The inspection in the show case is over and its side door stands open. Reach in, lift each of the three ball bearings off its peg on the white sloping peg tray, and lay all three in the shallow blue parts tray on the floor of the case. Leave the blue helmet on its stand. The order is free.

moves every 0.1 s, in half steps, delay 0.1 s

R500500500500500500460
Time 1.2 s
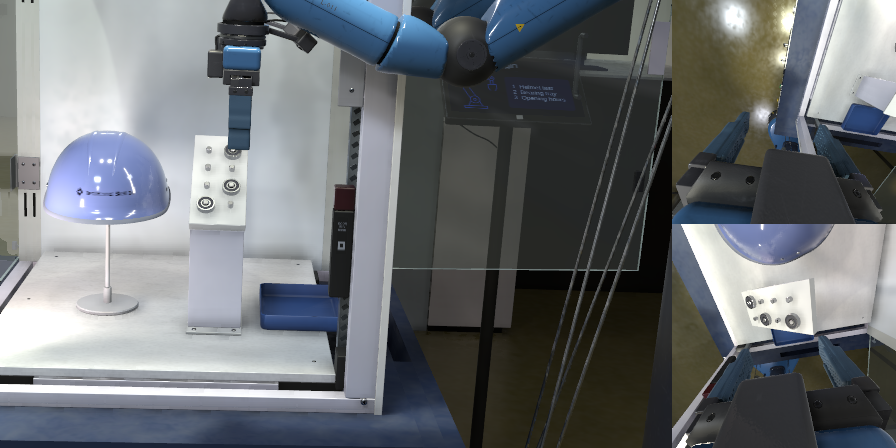C512 R460555719500600500493500600094e537518725 L468552612500600500493500600094e544517617

R500504500505498503460
R500508500512498507460
R500516500519496512500
R497522501524496515460 L503498499
R498524499527494517500
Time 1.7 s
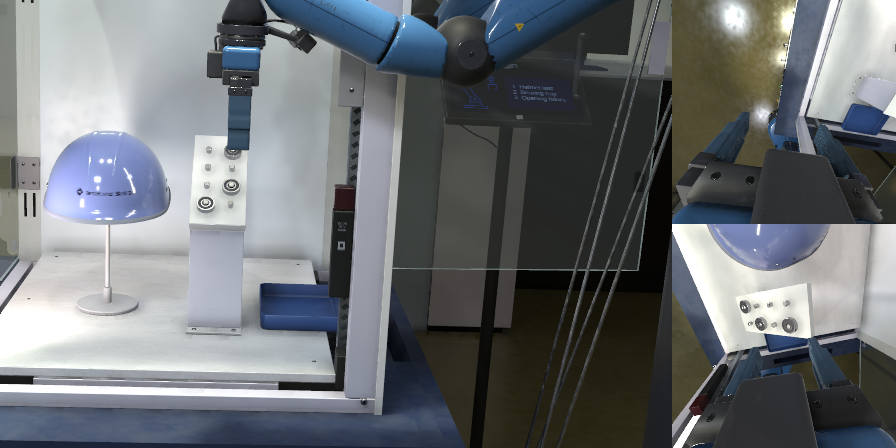C512 R460557719494599510491489599060e539521722 L468552612500600500493500600094e544517617

R497524501530494519500
R496522500530494519500
R496522500529494518500
R497522501529494518500
R498522499529494521500
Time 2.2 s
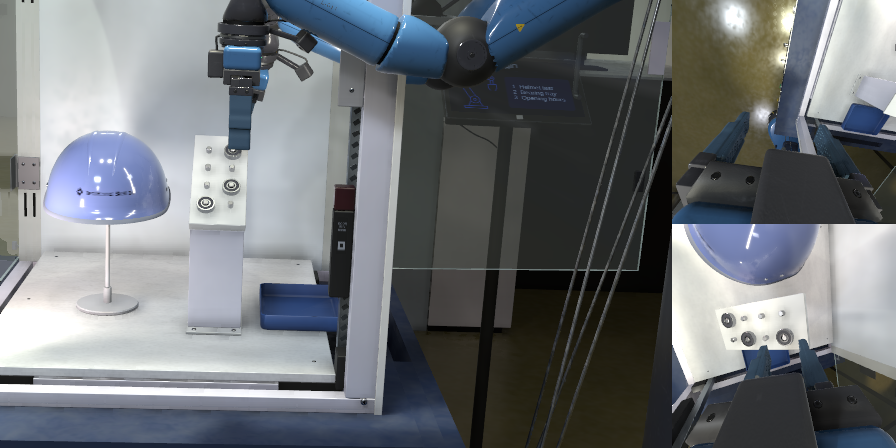C512 R459564719476590536490461591042e548529716 L468552612500600500493500600094e544517617

R497518498528494520500
R497518498527494517500
R498514499524494515500
R501510498517496511500
R500506500510498506500
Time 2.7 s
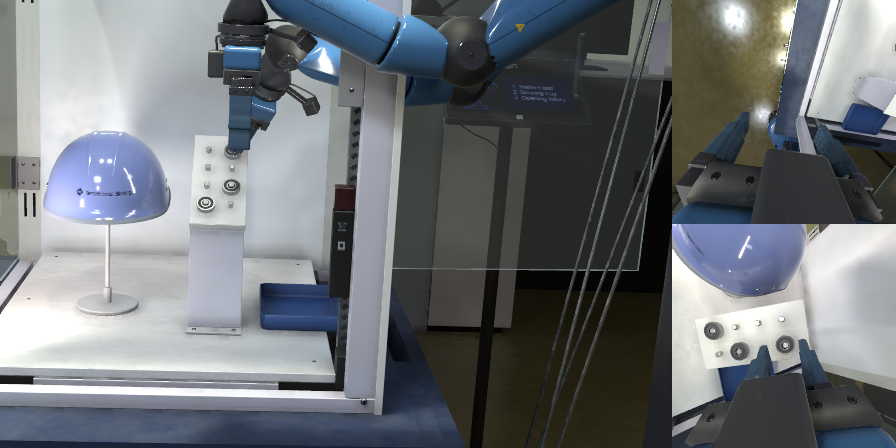C512 R458569719460574554493438578042e556535712 L468552611500600500493500600094e544517617

hold
R500502500502500501500
hold
hold
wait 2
R494508510
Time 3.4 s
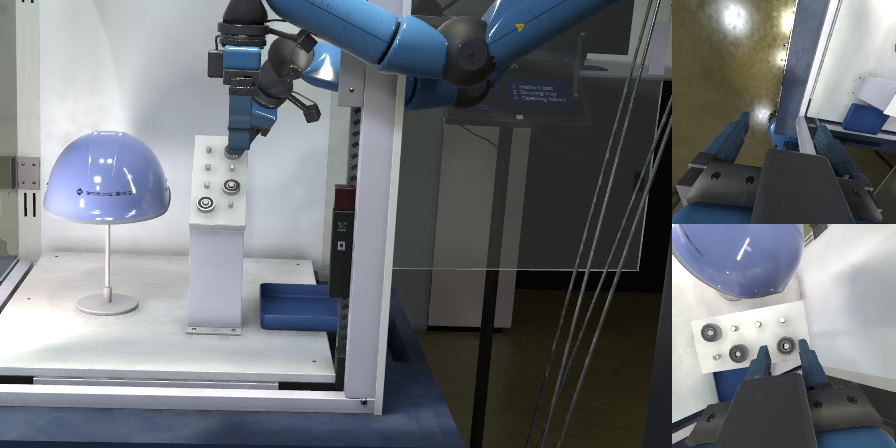C512 R458570719458571557494436576042e557536711 L468552612500600500493500600094e544517617

R488518519
R488522519
R490518515
R493512512
R496506507
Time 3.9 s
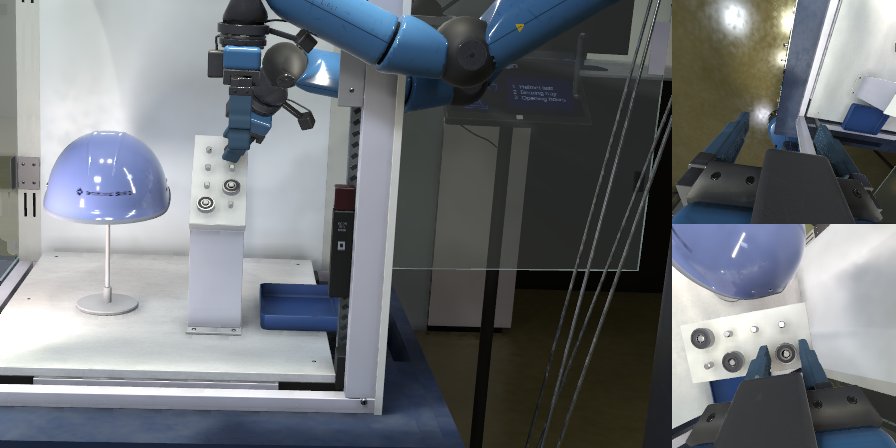C512 R455574722458571557494436576042e556535713 L468552612500600500493500600094e544517617

hold
hold
R500500500500500500460
R500500500
hold
hold
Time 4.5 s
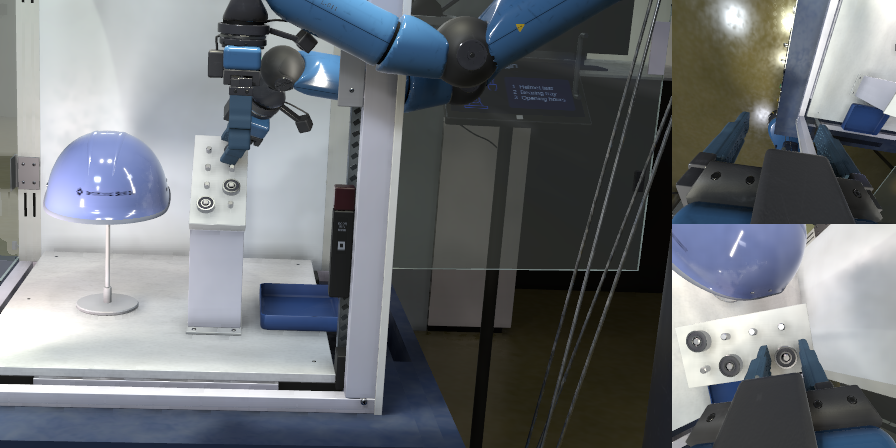C512 R454575723458571557494436576042e555535713 L468552612500600500493500600094e544517617

hold
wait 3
R500494496
R501488491
R501484487
R503482483
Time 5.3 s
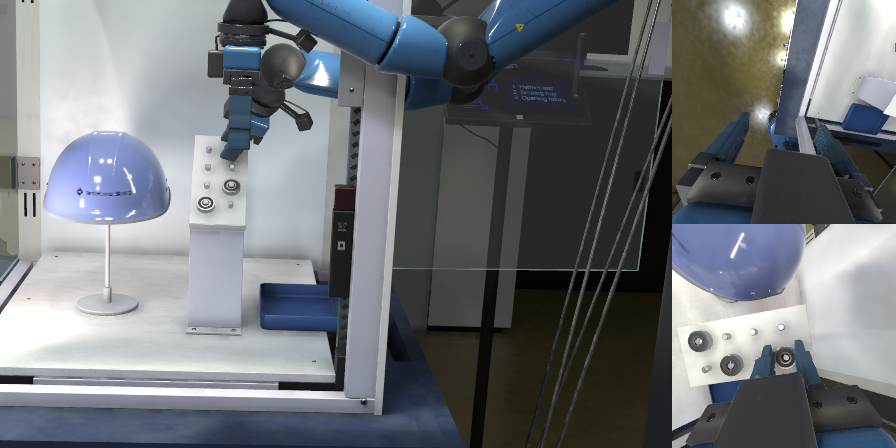C512 R454574723459571557494436576031e555535713 L468552612500600500493500600094e544517617

R511480483
R520484487
R535502489494500501500
R551522490487498499500
R566548492481496497500
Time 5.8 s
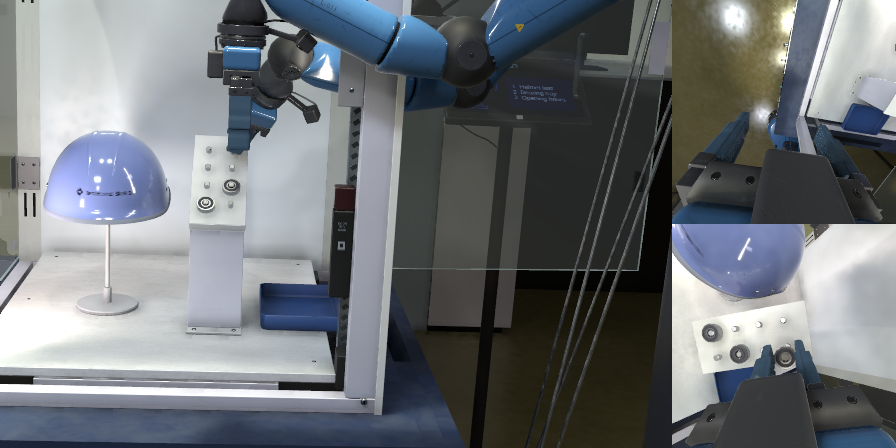C512 R459571718458572555494437577031e559537712 L468553611500600500493500600094e544517617

R571568495476494497500
R567582502473494495500
R557590507473494495500
R547596511474492496500
R544598513474492496500
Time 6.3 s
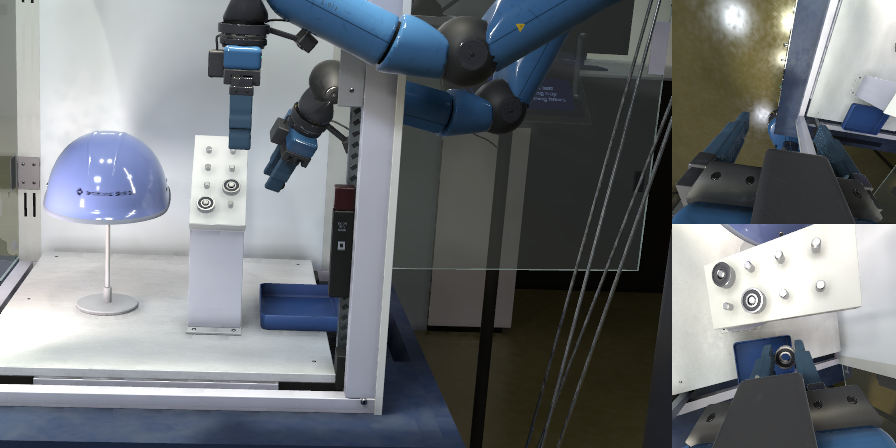C512 R476590718459584536488456589031e577548720 L468552612500600500493500600094e544517617

R538598515474494496500
R534598517474494496500
R532600517474494496500
R532598520476494497500
R533596519476494497500
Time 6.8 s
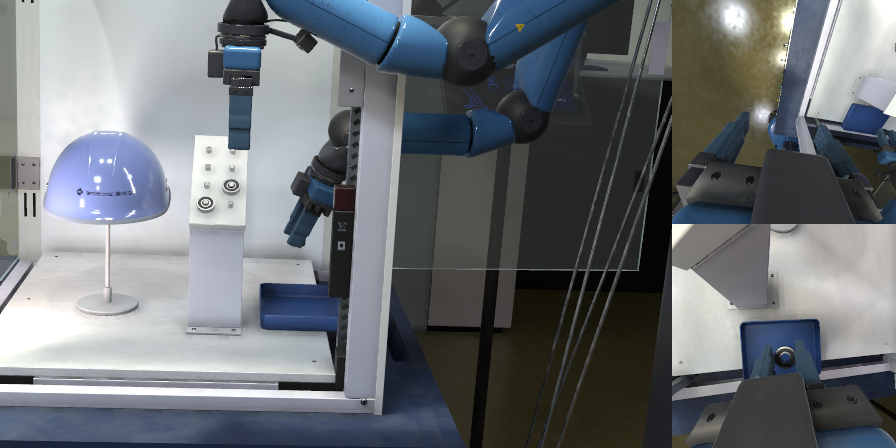C512 R486617722461591512481480596031e588552727 L468552612500600500493500600094e544517617

R533590516476494497500
R529570514481496497500
R522546509488498497500
R514526504494498498500
R506510502
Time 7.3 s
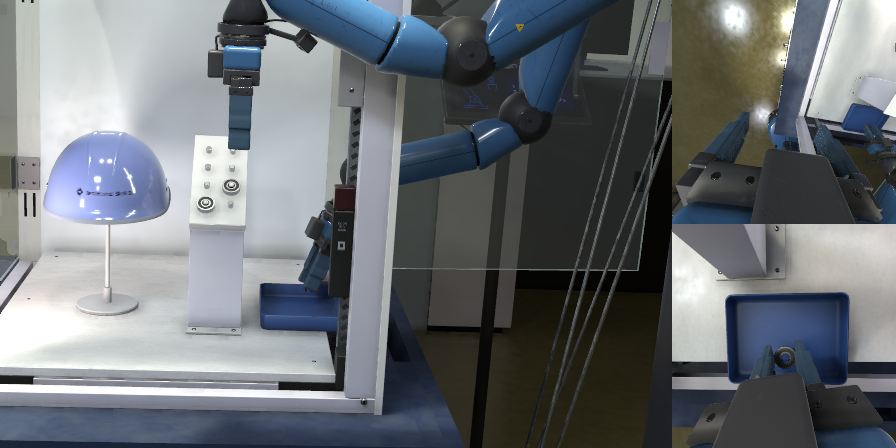C512 R494639726463593492476499597031e589553730 L468552612500600500493500600094e544517617

hold
R500500500
hold
hold
R500516500
R502532501
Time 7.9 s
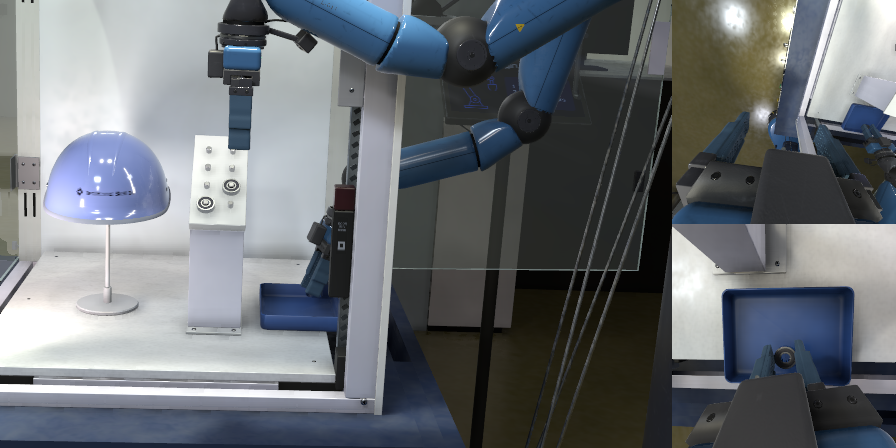C512 R495640726464593491476499597031e589553730 L468552612500600500493500600094e544517617

R502536501
R500530500498500499500
R500520500
R500512500500500500515
R503506499500500500510
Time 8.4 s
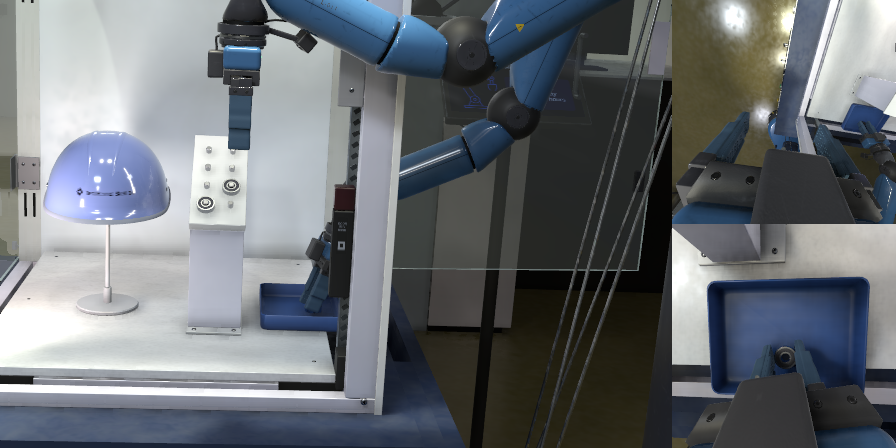C512 R495648726464593491476500597031e584551730 L468552612500600500493500600094e544517617

hold
R500500500
hold
hold
hold
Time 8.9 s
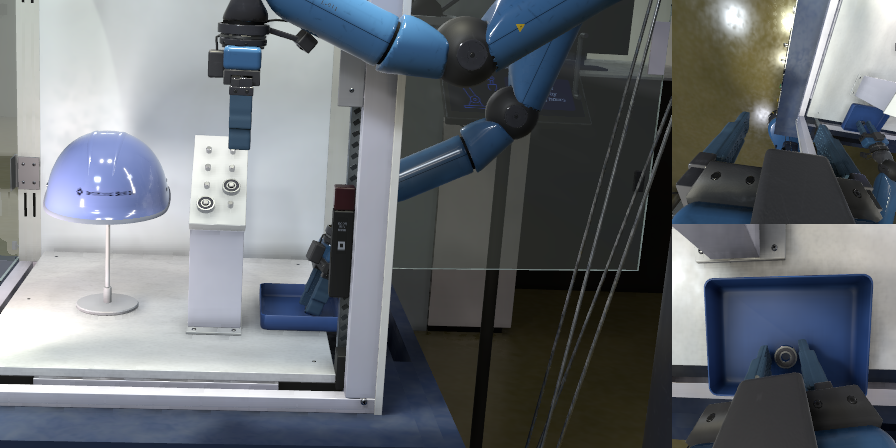C512 R495649726464593491476500597041e583551730 L468552612500600500493500600094e544517617

hold
R493474493506500502500
R486448484515498502500
R480428476521496501500
R474414470523496500500
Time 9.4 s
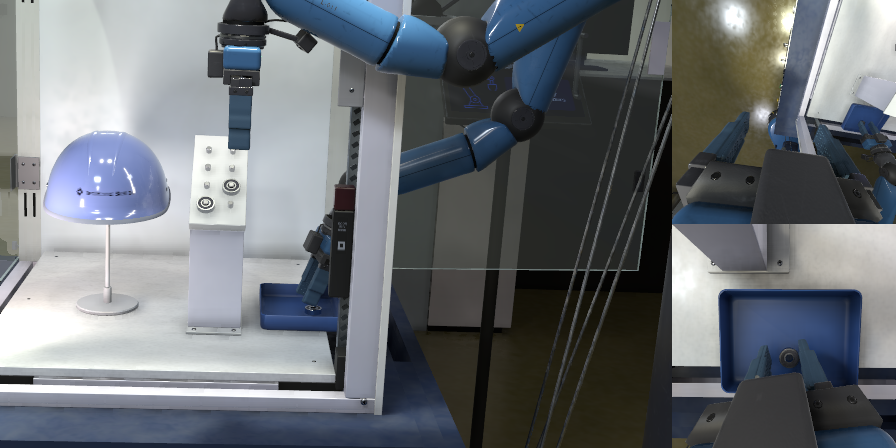C512 R493642724463593497475493596041e586552729 L468552612500600500493500600094e544517617

R472406466525498502500
R473404464524498503500
R471404463524496503500
R469404464525496502500
R464406463525496502500
